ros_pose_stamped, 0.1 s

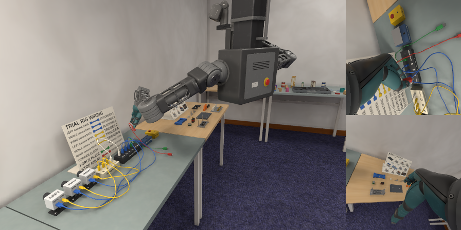R 399 -352 552, 0 0 -100, 100 0 0, 96, tips 15 -12 123, 21 106 124, 4 106 125, -13 107 122. L 463 469 212, -32 62 -72, -75 30 59, 1, tips 19 -35 124, 16 -57 126, 7 -45 62, -10 -43 56. Base. Camera -694 1004 681, 77 -56 -30, -60 -80 -4
right_pose: {position: {x: 0.3991, y: -0.3524, z: 0.5525}, orientation: {x: 0.707, y: 0.707, z: 0.000, w: 0.000}}
right_gripper: {position: 0.0960}
right_thumb: {thumb_x: 0.0149, thumb_y: -0.0121, thumb_z: 0.1231}
right_index: {index_x: 0.0211, index_y: 0.1057, index_z: 0.1242}
right_middle: {middle_x: 0.0039, middle_y: 0.1063, middle_z: 0.1253}
right_ring: {ring_x: -0.0125, ring_y: 0.1067, ring_z: 0.1216}
left_pose: {position: {x: 0.4628, y: 0.4692, z: 0.2117}, orientation: {x: -0.456, y: 0.807, z: 0.376, w: 0.015}}
left_gripper: {position: 0.0009}
left_thumb: {thumb_x: 0.0186, thumb_y: -0.0350, thumb_z: 0.1243}
left_index: {index_x: 0.0159, index_y: -0.0570, index_z: 0.1256}
left_middle: {middle_x: 0.0069, middle_y: -0.0447, middle_z: 0.0622}
left_ring: {ring_x: -0.0101, ring_y: -0.0428, ring_z: 0.0557}
base: {forward: 0.0000, left: 0.0000, turn_left: 0.000}

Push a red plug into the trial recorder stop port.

left_pose: {position: {x: 0.4885, y: 0.4591, z: 0.1942}, orientation: {x: -0.541, y: 0.744, z: 0.386, w: 0.062}}
left_gripper: {position: 0.0000}
left_thumb: {thumb_x: 0.0195, thumb_y: -0.0523, thumb_z: 0.1182}
left_index: {index_x: 0.0191, index_y: -0.0384, index_z: 0.1178}
left_middle: {middle_x: 0.0068, middle_y: -0.0447, middle_z: 0.0621}
left_ring: {ring_x: -0.0100, ring_y: -0.0421, ring_z: 0.0563}
